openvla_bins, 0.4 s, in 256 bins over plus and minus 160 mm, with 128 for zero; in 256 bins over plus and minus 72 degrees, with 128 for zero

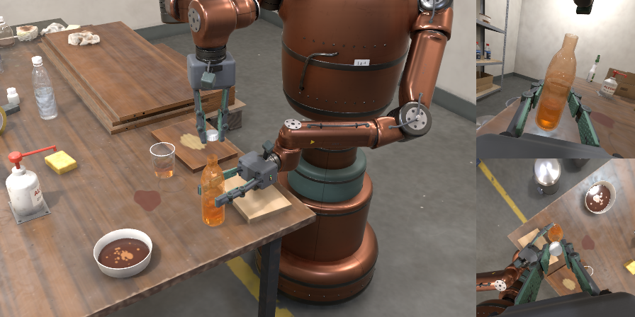R -59 -60 1145, -2 83 55, -97 12 -21, 28. L -60 86 1244, -73 37 -57, -68 -41 61, 54. Camera 857, 2 -83 -56

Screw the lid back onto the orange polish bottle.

128 128 128 128 128 128 36 128 129 128 128 128 128 83
